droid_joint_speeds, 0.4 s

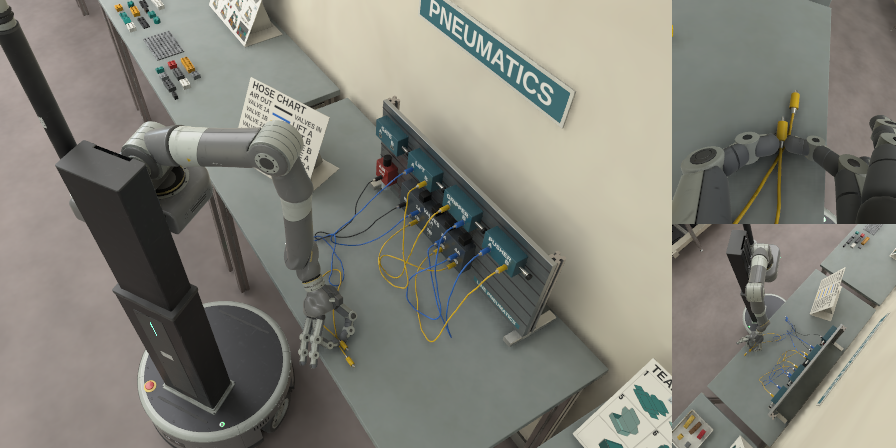R joints 84 66 1 116 51 -54 94, 8 -561 11, -36 -60 -71, -91 39 13, 6, tips 0 -18 158, 30 114 166, 0 11 161, -30 114 165. Torso joints 953. Base. Camera -719 -960 1515, 57 31 -76, 46 -89 -2

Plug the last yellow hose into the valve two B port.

[0.01, -0.25, 0.02, 0.15, 0.05, 0.08, -0.12, 1.00, 0.000, -0.013, 0.014, 0.000, -0.025, 0.014, 0.000, 0.022, 0.028, 0.000, -0.025, 0.014, -0.002, 0.000, 0.000, 0.000]
